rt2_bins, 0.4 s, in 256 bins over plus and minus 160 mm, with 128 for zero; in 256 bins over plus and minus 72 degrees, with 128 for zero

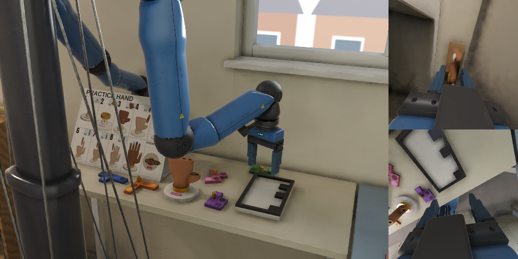R 390 -341 179, 0 0 -100, -21 -98 0, 74. L 594 317 56, -1 7 -100, 98 17 0, 38. Base. Camera -655 -769 741, 78 50 -37, 54 -84 0

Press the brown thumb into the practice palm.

0 128 128 128 128 128 128 54 128 128 129 128 128 127 255 128 128 128
